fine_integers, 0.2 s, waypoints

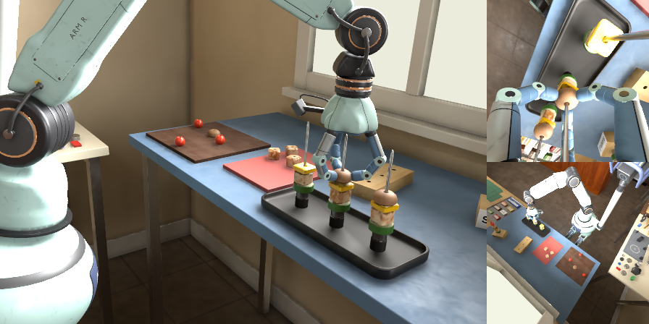R 451 -226 105, -1 0 -100, 99 17 -1, 30, tips 0 -24 132, 19 10 132, -20 11 132. Base. Camera -32 -816 405, 41 84 -35, 90 -43 3
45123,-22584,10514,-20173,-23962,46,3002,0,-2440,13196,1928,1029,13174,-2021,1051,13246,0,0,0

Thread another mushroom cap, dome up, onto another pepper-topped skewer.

45130,-22585,10502,-20219,-24001,103,3052,0,-2540,13195,2036,1139,13172,-2122,1149,13248,-6,-33,-3
